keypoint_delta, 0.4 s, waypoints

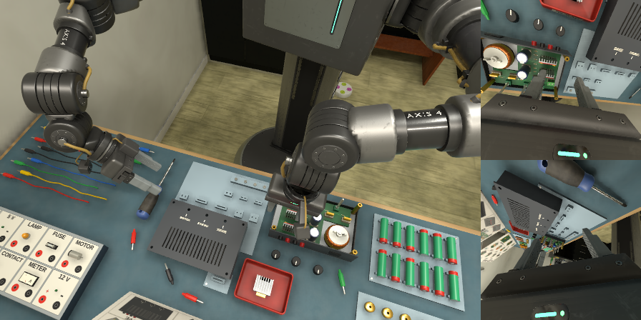R -217 592 318, 64 75 -13, -23 36 91, 81. L 93 602 234, -10 99 3, -94 -11 31, 56. Base. Camera 719, -1 85 53, 100 2 0

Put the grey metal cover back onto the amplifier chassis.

R511500475504505520468517486 L478505474477485509465502512 B500500500
